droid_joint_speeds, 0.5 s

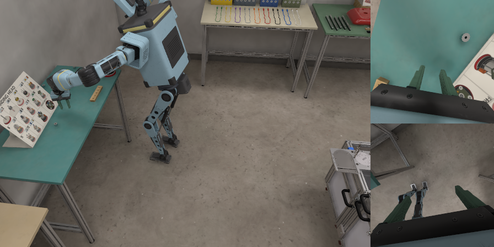R joints -11 117 19 135 98 -64 54, 330 -332 992, 0 1 -100, 0 -100 -1, 110. L joints 118 79 -120 89 -88 69 -49, 420 554 890, 0 0 -100, 85 52 0, 38. Torso joints 467. Base. Camera -827 1626 2107, 25 -67 -70, -94 -34 -2

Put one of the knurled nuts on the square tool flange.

[0.00, 0.00, 0.00, 0.00, 0.00, 0.00, 0.00, 0.00, -0.25, -0.12, 0.07, -0.79, 0.33, -0.09, -0.19, 0.66, 0.000, 0.000, 0.000, 0.000]
